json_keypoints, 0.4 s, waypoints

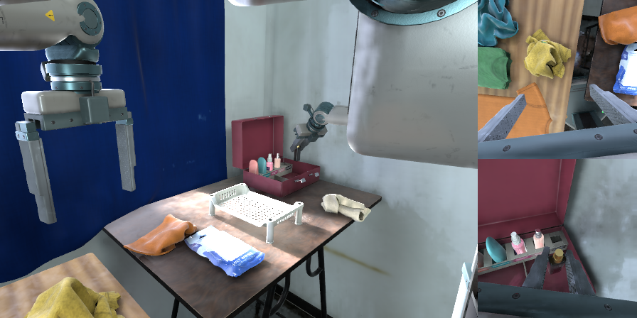R 471 -796 153, 54 -47 -70, -66 -75 0, 31. L 483 199 278, 0 0 -100, 0 -100 0, 128. Base. Camera 70 454 461, 47 -84 -27, -87 -49 1
{"right": {"points": [406.2, -740.0, 236.9, 488.0, -777.0, 153.2, 454.2, -815.7, 153.0]}, "left": {"points": [482.9, 198.5, 397.7, 482.7, 124.7, 277.6, 482.7, 272.7, 277.8]}, "base": [0.0, 0.0, 0.000]}

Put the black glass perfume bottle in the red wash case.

{"right": {"points": [475.3, -803.3, 213.2, 556.1, -841.8, 129.7, 524.6, -877.8, 129.6]}, "left": {"points": [482.8, 198.7, 397.7, 482.7, 124.8, 277.6, 482.6, 272.8, 277.8]}}
